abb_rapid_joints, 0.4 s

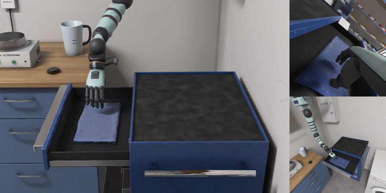R joints 24 -11 82 -18 -35 -9, 357 -66 905, 1 0 -100, 100 0 1, 55, tips 15 12 125, 24 82 125, 5 82 125, -14 82 122, -35 82 109. Torso joints 582. Base. Camera 1953 145 1710, -90 -1 -44, -1 100 -1
MoveAbsJ [23.9,-11.1,82.1,-17.5,-34.9,-8.9], vmax, fine, tool0;
g_MoveTo 55.1;
Set_thumb [14.9,11.8,124.5];
Set_index [23.7,81.8,125.5];
Set_middle [5.0,82.1,125.1];
Set_ring [-13.9,81.7,121.6];
Set_little [-35.4,82.2,109.4];
Set_torso [582.1];
Set_base [0.0,0.0,0.0];

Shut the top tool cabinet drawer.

MoveAbsJ [33.3,-11.9,96.7,-28.2,-48.5,-3.9], vmax, fine, tool0;
g_MoveTo 55.4;
Set_thumb [15.0,11.4,124.7];
Set_index [23.5,82.2,125.6];
Set_middle [5.0,82.3,125.2];
Set_ring [-13.8,81.9,121.7];
Set_little [-35.8,82.3,109.4];
Set_base [0.1,0.0,0.0];
